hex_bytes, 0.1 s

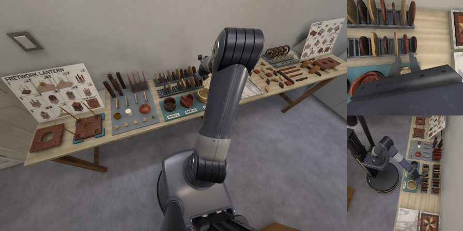R 184 551 671, 1 84 54, 83 -31 47, 24. Base. Head -12 57. Camera 1486, 0 84 54, 100 0 0

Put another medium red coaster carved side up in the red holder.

82883C8408587D98AAC85800800800800800
